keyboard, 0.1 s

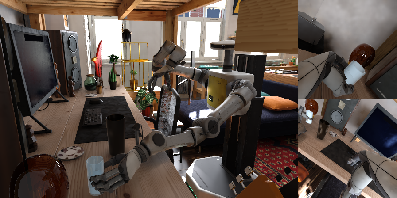R 70 262 1162, 0 100 0, -97 0 -24, 104, tips 9 -10 133, 25 112 135, 7 113 135, -11 113 131. L -166 397 553, -95 28 -12, -12 0 99, 43, tips 14 -20 134, 25 -79 135, 7 -79 135, -11 -80 131. Camera 456, 0 26 96, 100 0 0

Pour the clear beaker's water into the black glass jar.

L> r2 x14
